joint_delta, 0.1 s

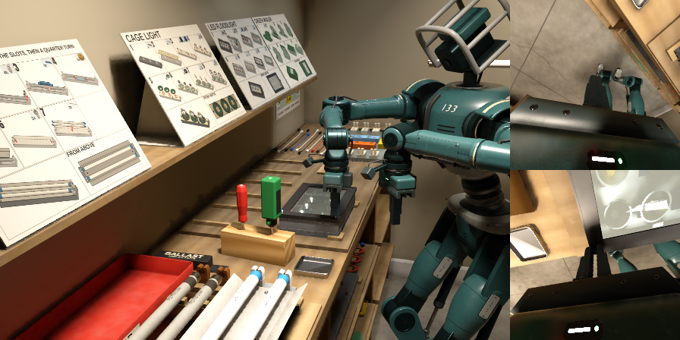R joints 90 1 -93 77 -89 86 105, 454 71 94, 0 1 -100, -49 -87 -1, 8. L joints 98 68 -93 123 -85 93 55, 369 278 141, -1 1 -100, 0 -100 -1, 0. Torso joints 402. Base. Camera 947 1518 675, -17 -94 -29, -98 19 -2

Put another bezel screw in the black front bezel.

R499504498505498500501492 B500500500
